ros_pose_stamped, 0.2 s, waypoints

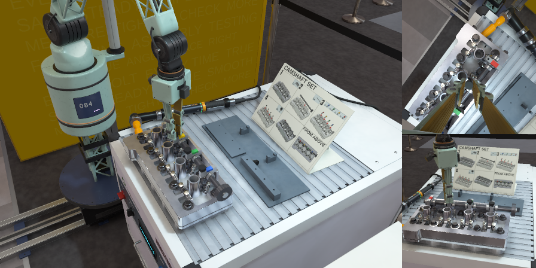R 650 199 194, 0 0 -100, -49 87 0, 24. Camera 1572 -217 995, -67 39 -63, 50 87 0
pose: {position: {x: 0.6503, y: 0.1988, z: 0.1935}, orientation: {x: -0.254, y: 0.967, z: -0.001, w: 0.001}}
gripper: {position: 0.0239}

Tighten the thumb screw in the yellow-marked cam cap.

pose: {position: {x: 0.6499, y: 0.1990, z: 0.1939}, orientation: {x: -0.251, y: 0.968, z: -0.002, w: 0.002}}
gripper: {position: 0.0362}
